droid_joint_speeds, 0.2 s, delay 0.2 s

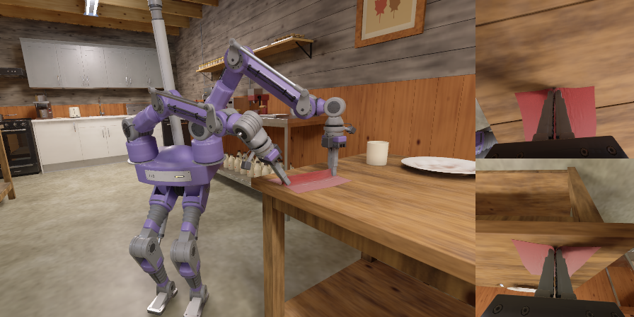R joints -60 67 98 26 74 -76, 218 558 766, -37 45 -81, -77 -64 0, 2. L joints 76 37 125 10 88 -126, 83 723 763, 0 0 -100, 77 64 0, 2. Torso joints 221. Camera 1043 594 1021, -95 -23 -21, -23 97 -4

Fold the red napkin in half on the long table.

[-0.04, -0.26, -0.02, -0.04, -0.15, -0.05, 0.94, 0.06, -0.25, -0.16, 0.09, -0.15, -0.07, 0.94, 0.001]
